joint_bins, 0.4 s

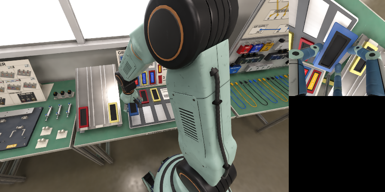R joints -3 16 121 -5 31 -59, 416 13 945, 9 -4 -100, 39 92 0, 60, tips 0 -45 147, 28 20 146, -28 20 145. Torso joints 280. Base. Head -34 51. Camera 36 168 1525, 53 -35 -77, -55 -83 0

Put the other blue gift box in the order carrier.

160 138 142 150 116 78 82 128 128 128 129 129 128 128 128 128 128 128 128 128 128 128
